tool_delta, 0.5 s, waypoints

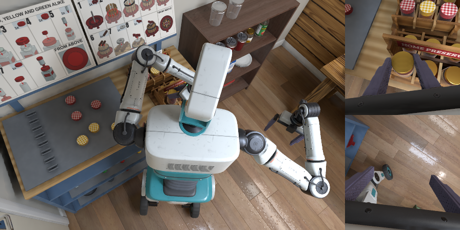R 619 1047 476, 0 100 0, 84 0 -54, 128. L 86 1060 715, -49 80 35, 59 0 81, 50. Base. Camera 2054, 7 88 48, 100 -8 0

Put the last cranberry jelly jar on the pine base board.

R500500499500500499500 L503502502500500500491 B500500500
